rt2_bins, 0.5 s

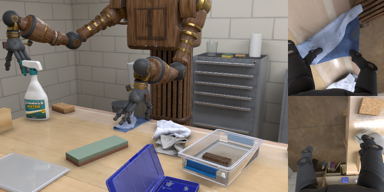R 661 -453 214, 0 0 -100, 0 100 0, 126, tips 0 -75 145, 23 74 147, 0 74 147, -23 74 147. L 523 148 18, -5 -13 -99, -91 41 -1, 73, tips 0 46 145, 23 -102 129, 0 -44 147, -23 -102 129. Camera 1571 800 436, -83 -49 -25, -51 86 -1

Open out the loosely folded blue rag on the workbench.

0 128 128 128 128 128 128 0 128 128 128 128 128 128 128 128 128 128 128 128 126 132 129 128 128 141 146 128 121 128 128 132 132 128 139 127 128 132 132
